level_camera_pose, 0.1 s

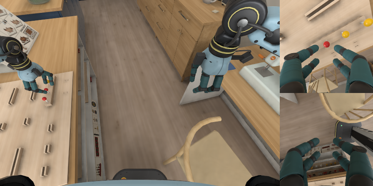R 200 338 272, 0 100 0, 0 0 -100, 29, tips 19 -23 131, 19 22 131, -19 23 131, -19 -23 131. L -453 490 379, 0 100 0, 27 0 96, 33, tips 19 24 131, 19 -25 130, -19 -25 131, -19 24 131. Base. Head 0 55. Camera 579, 0 82 57, 100 0 0
R550585318500600500500500400029t500500500i500500500m500500500r500500500 L387623345500600500527500596033t500500500i500500500m500500500r500500500 B500500500 E500500

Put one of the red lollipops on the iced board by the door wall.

Ri500501500 L388628344500600500527499596029t500497500i500504500m500504500r500496499
